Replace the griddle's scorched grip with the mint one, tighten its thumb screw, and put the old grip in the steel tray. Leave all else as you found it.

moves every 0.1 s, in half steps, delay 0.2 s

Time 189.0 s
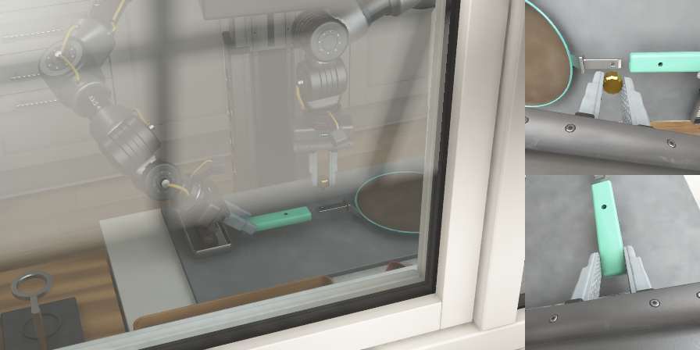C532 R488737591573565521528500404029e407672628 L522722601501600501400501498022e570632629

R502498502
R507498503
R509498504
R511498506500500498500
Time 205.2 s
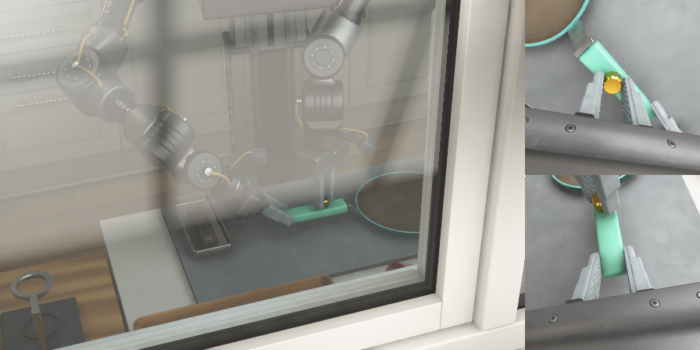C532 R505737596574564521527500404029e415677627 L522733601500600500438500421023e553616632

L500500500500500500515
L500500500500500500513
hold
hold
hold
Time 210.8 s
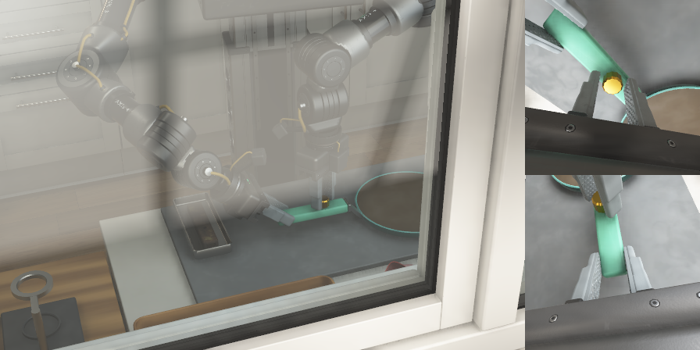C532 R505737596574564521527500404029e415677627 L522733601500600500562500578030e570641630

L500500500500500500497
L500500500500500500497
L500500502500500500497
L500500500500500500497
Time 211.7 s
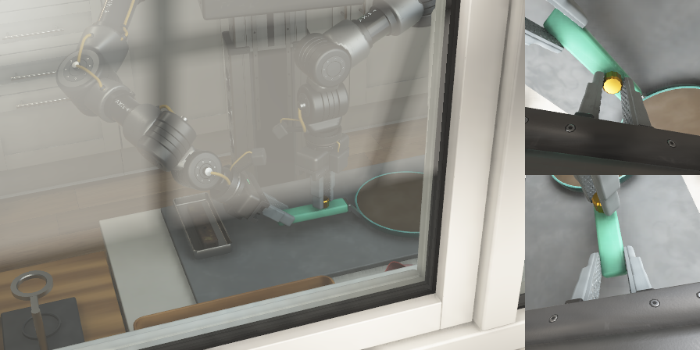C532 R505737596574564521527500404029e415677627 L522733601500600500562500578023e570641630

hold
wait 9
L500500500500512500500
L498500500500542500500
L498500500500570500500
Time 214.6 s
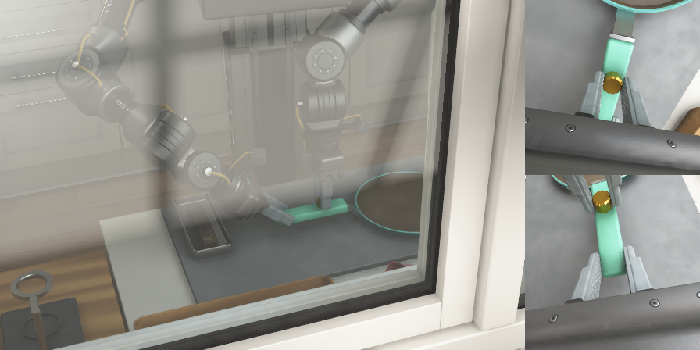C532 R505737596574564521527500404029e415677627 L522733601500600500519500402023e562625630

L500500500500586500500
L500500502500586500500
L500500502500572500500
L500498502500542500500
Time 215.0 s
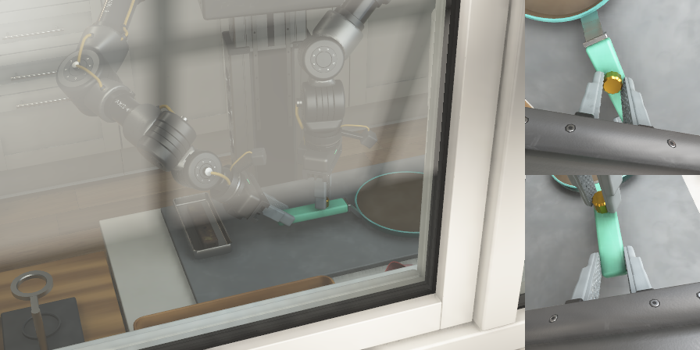C532 R505737596574564521527500404029e415677627 L522733601500600500460500408023e559621630

hold
hold
L500500500500500500513
hold
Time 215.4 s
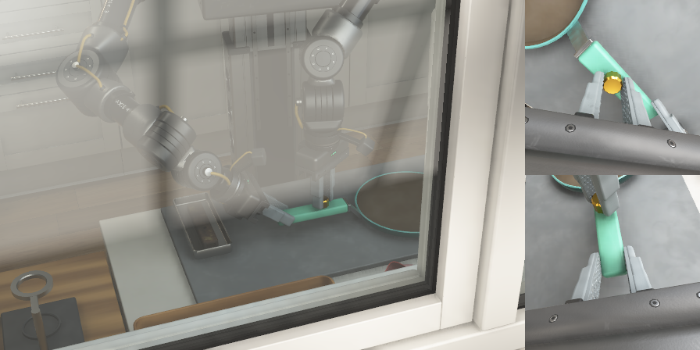C532 R505737596574564521527500404029e415677627 L522733601500600500437500422023e557619631

hold
hold
hold
hold
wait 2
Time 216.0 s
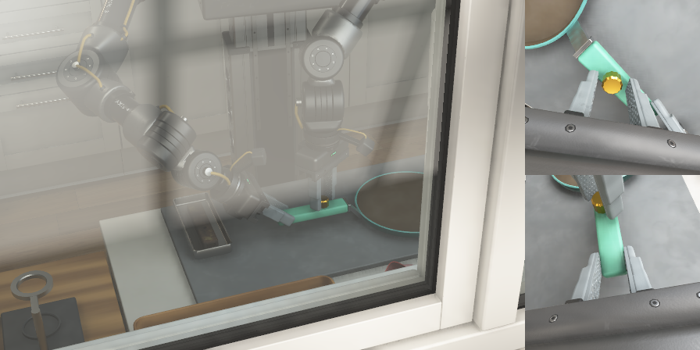C532 R505737596574564521527500404029e415677627 L522733601500600500437500422036e557619631

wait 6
L500498502500490500500
L500498502500466500500
L500500500500446500500
L500500500500436500500
L500500500500434500500
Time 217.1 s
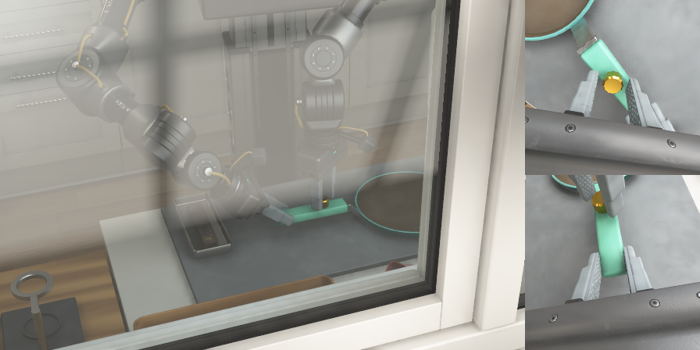C532 R505737596574564521527500404029e415677627 L522733601500600500450500414036e557619631

L502500500500432500500
L500500500500434500500
L500500500500434500500
L500500500500434500500
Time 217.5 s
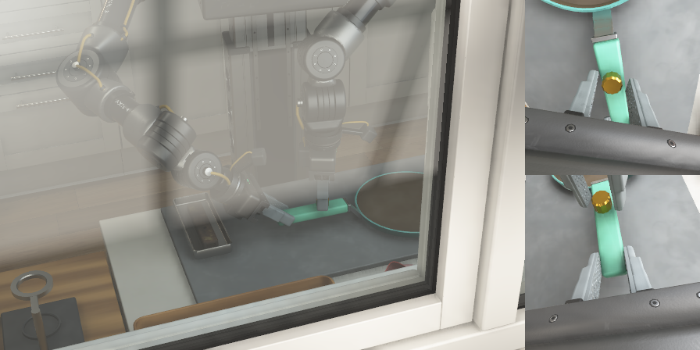C532 R505737596574564521527500404029e415677627 L522733601500600500494500400036e561623630

L500500500500434500500
L498500500498434500500
L500500500498434500500
L500500502500434500500
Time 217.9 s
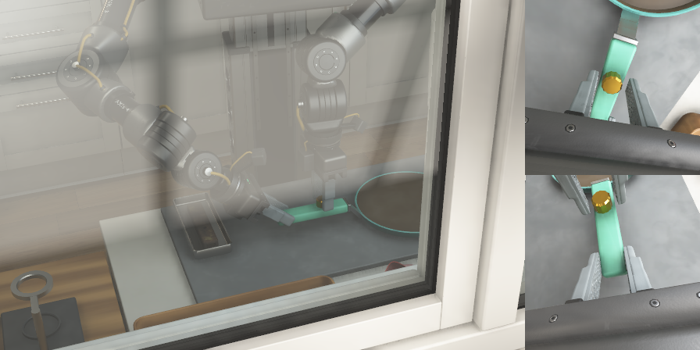C532 R505737596574564521527500404029e415677627 L522733601500600500539500408036e564627630

L500500502500436500500
L500498500500436500500
L500500500500434500500
L500500500500434500500
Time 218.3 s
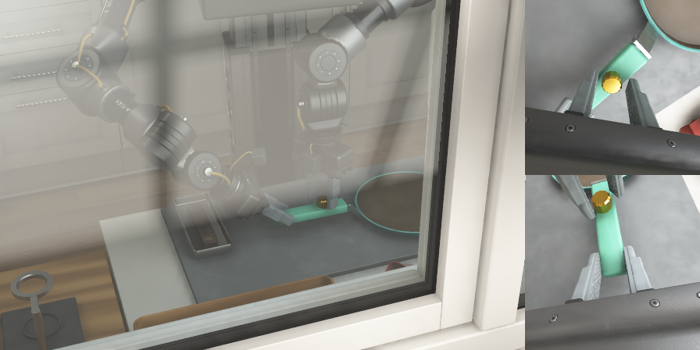C532 R505737596574564521527500404029e415677627 L522733601500600499576500435036e566630629

L500500500500434500500
L500500500500434500500
L500500500500434500500
L500500502500434500500
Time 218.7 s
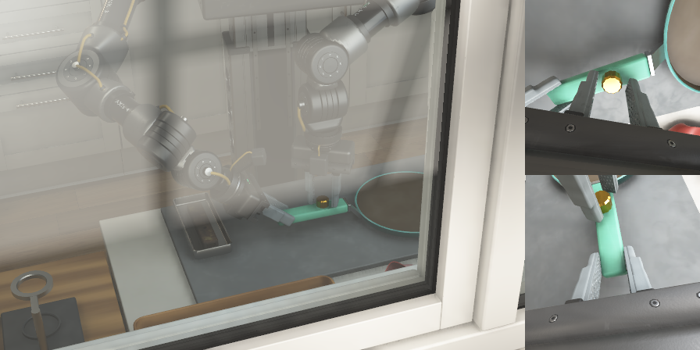C532 R505737596574564521527500404029e415677627 L522733601500600499597500476036e568634629

L500500502500434500500
L500500500500434500500
L500500500500434500500
L500498500500434500500
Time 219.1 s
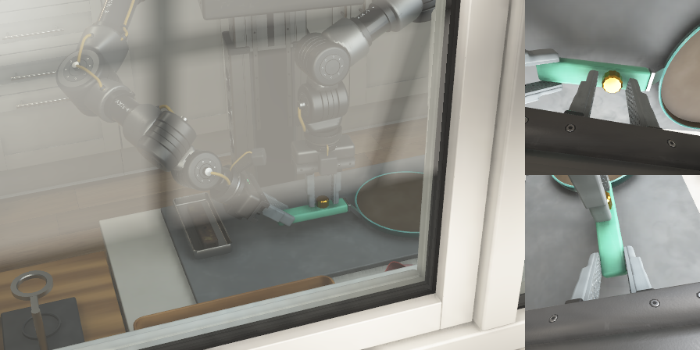C532 R505737596574564521527500404029e415677627 L522733601500600499597500523036e569638630

L500500500500434500500
L500500500500434500500
L500500500500444500500
L498500502500468500500
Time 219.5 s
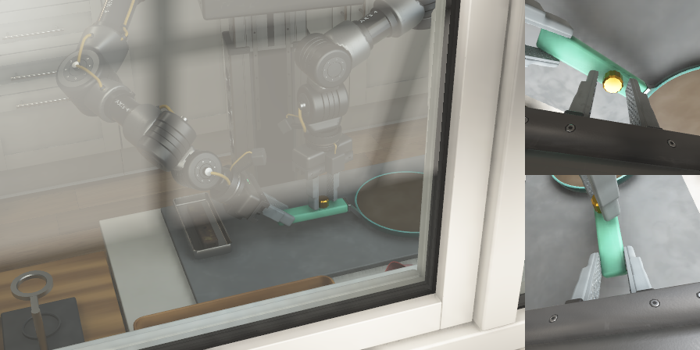C532 R505737596574564521527500404029e415677627 L522733601500600499577500564036e570642630

L500500502
hold
L500500500500500500500
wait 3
L500498500500500500497
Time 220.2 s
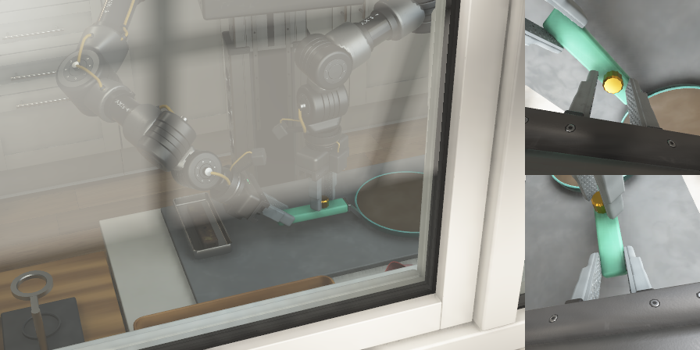C532 R505737596574564521527500404029e415677627 L522733601500600500562500578036e570644630

hold
L500498500500500500497
hold
L500500500500500500497
hold
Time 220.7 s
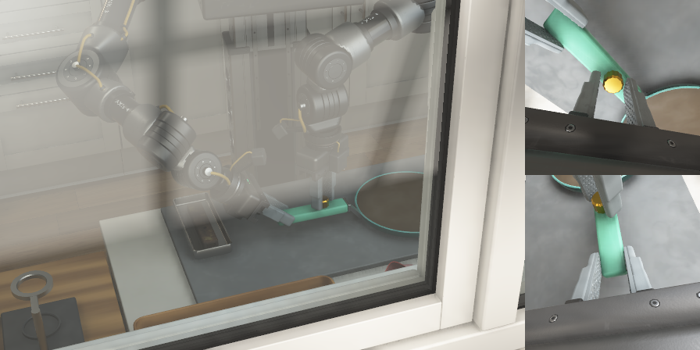C532 R505737596574564521527500404029e415677627 L522733601500600500562500578030e570644630

L500500502500500500497
hold
L500500500500500500497
hold
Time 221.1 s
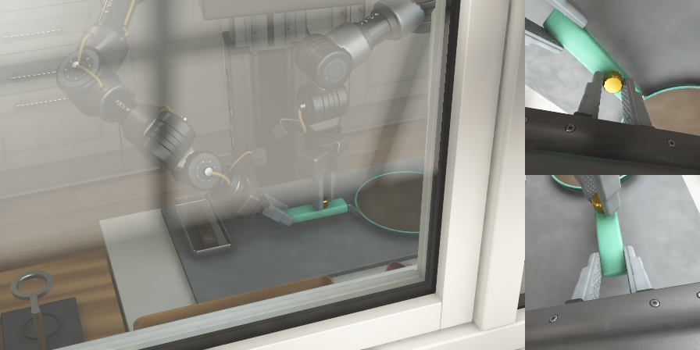C532 R505737596574564521527500404029e415677627 L522733601500600500562500578024e570644630

hold
L500500500500500500497
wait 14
L500500500500512500500
L500500500500544500500
L500500500500572500500
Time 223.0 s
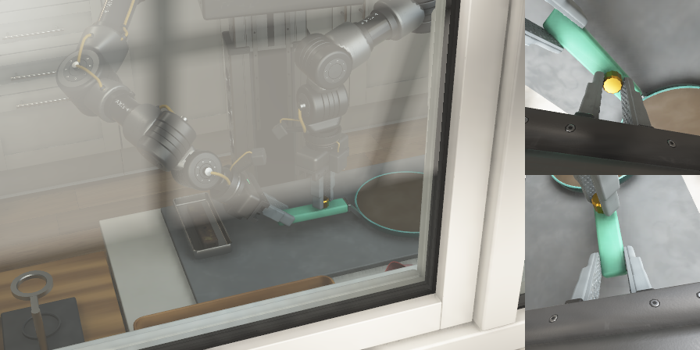C532 R505737596574564521527500404029e415677627 L522733601500600500563500578023e570644630

L500500500500584500500
L500500502500584500500
L500500502500584500500
L500500502500584500500
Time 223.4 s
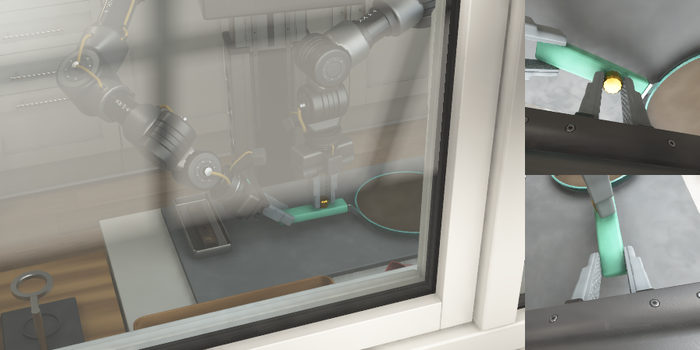C532 R505737596574564521527500404029e415677627 L522733601500600500592500540023e570641630

L500500502500586500500
L502500502500586500500
L500500502500586500500
L500500500500586500500
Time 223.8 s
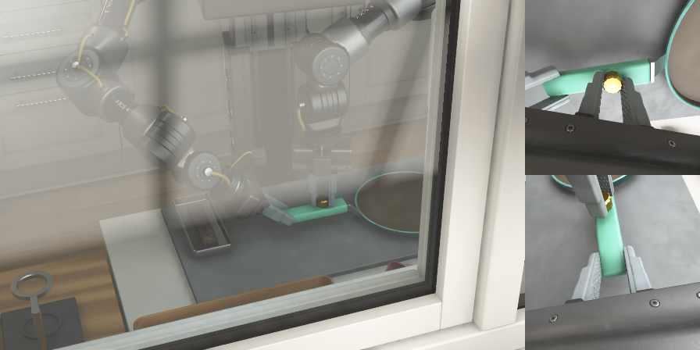C532 R505737596574564521527500404029e415677627 L522733601500600500598500482023e569637630

L500498500500584500500
L500498500500584500500
L500498500500584500500
L502498500500586500500
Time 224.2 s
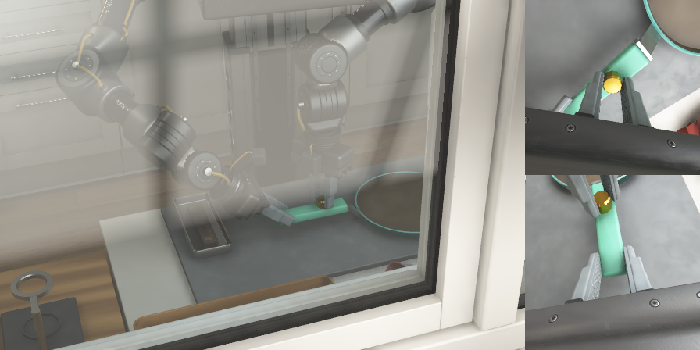C532 R505737596574564521527500404029e415677627 L522733601500600500571500429023e567633629

L502498500500586500500
L500498502500586500500
L500498502500584500500
L500498500500584500500
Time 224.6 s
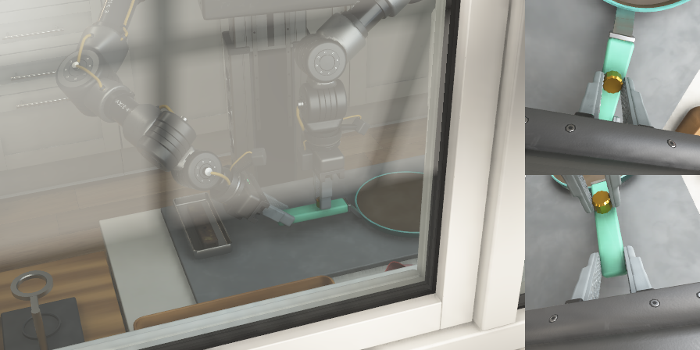C532 R505737596574564521527500404029e415677627 L522733601499600500518500402023e565628629

L500498500500584500500
L500498500500584500500
L500498502500572500500
L500498502500542500500
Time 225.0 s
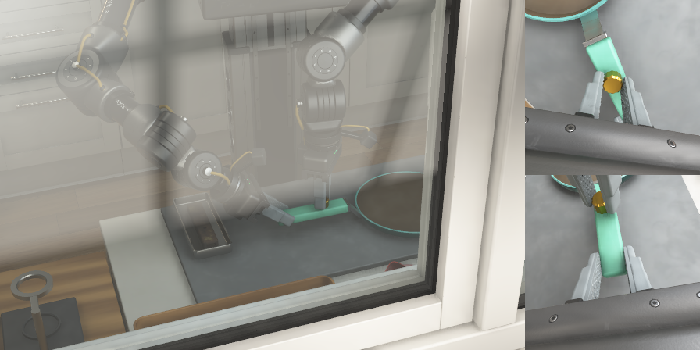C532 R505737596574564521527500404029e415677627 L522733601500600500460500409023e562624630

hold
hold
L500500500500500500513
hold
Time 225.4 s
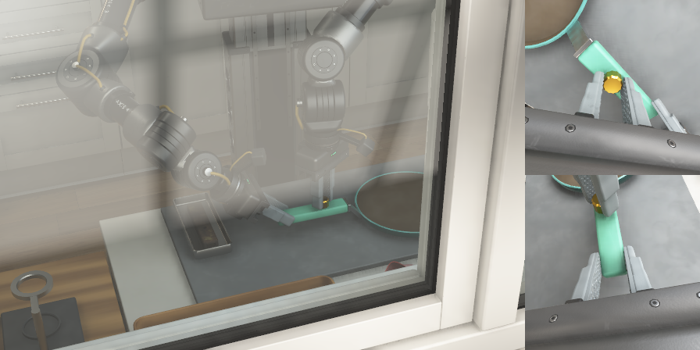C532 R505737596574564521527500404029e415677627 L522733601500600500437500422023e560622630

hold
hold
hold
hold
hold
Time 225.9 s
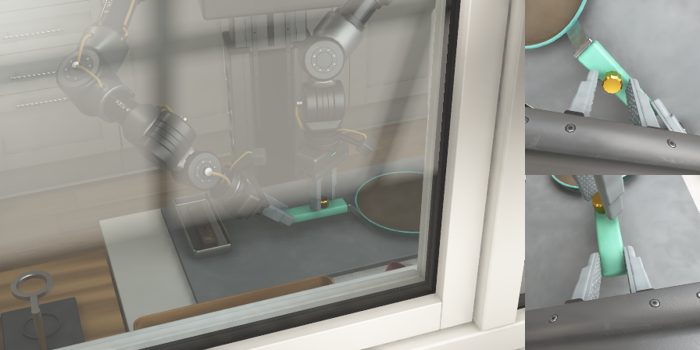C532 R505737596574564521527500404029e415677627 L522733601500600501437500422036e559622630

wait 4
L500498502500490500500
L500498502500466500500
L500500500500446500500
L500500500500436500500
L502500500500434500500
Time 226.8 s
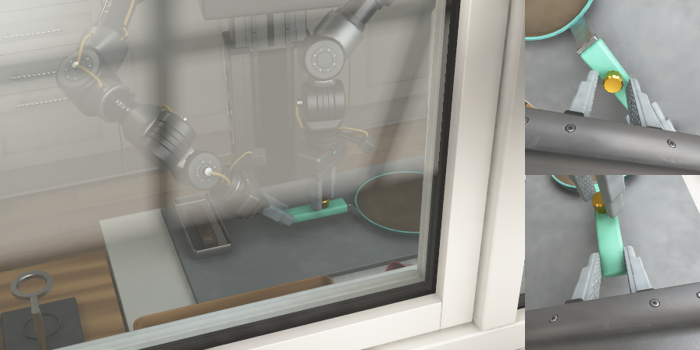C532 R505737596574564521527500404029e415677627 L522733601500600501449500414036e560622630

L502500500500434500500
L500500502500434500500
L500500502500434500500
L500500500500432500500
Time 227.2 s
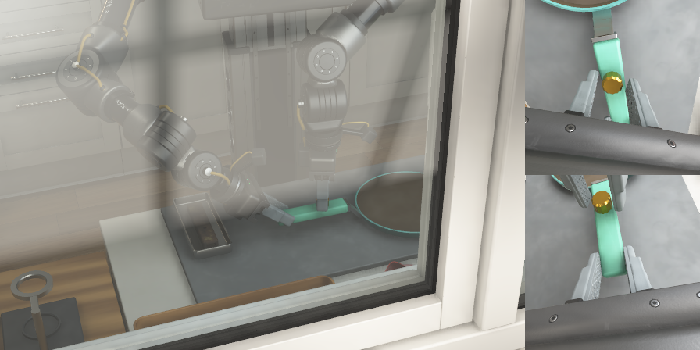C532 R505737596574564521527500404029e415677627 L522733601499600500493500400036e563626630

L500500500500434500500
L500500500500434500500
L500500500500436500500
L500500500500434500500
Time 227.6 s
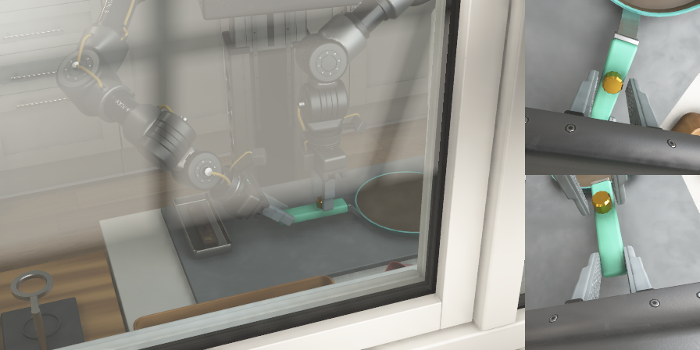C532 R505737596574564521527500404029e415677627 L522733601499600500539500408036e566630629

L500498500498434500500
L500500502500434498500
L500500500500434498500
L500500498500434500500
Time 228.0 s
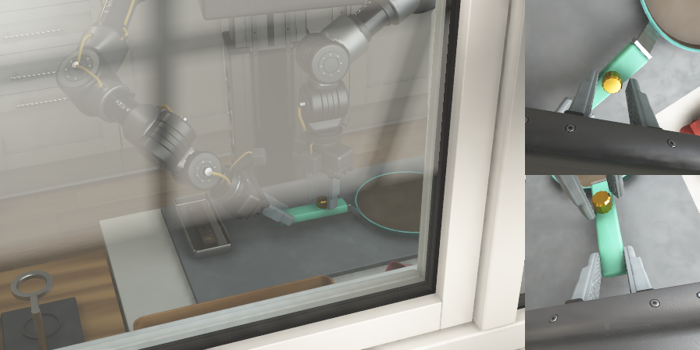C532 R505737596574564521527500404029e415677627 L522733601499600499576500435036e568633629

L500500500500436500500
L500500500500436500500
L500500500500434500500
L500500502500434500500
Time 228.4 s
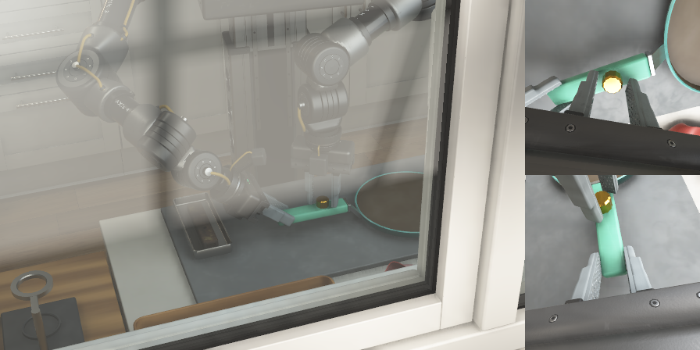C532 R505737596574564521527500404029e415677627 L522733601500600499597500476036e569637630

L500498502500434500500
L500500500500436500500
L500500500500434500500
L500500500500434500500
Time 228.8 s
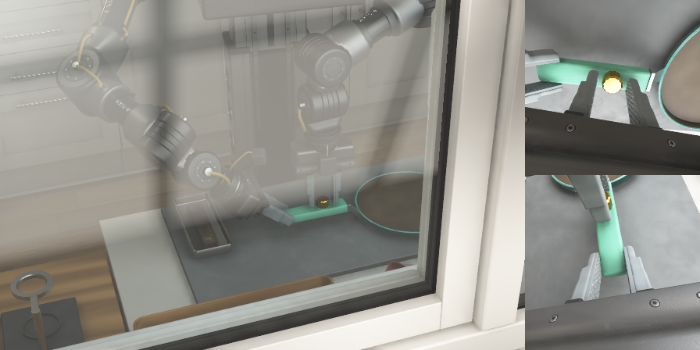C532 R505737596574564521527500404029e415677627 L522733601500600499597500522036e570641630

L498500500500434500500
L500500500500434500500
L500500500500444500500
L500500502500468500500
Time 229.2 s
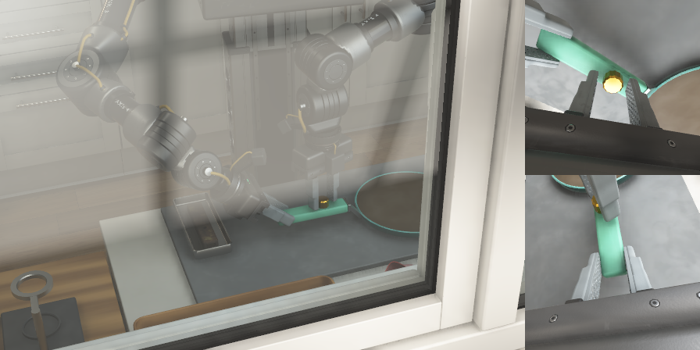C532 R505737596574564521527500404029e415677627 L522733601500600499573500568036e570645631

hold
hold
hold
hold
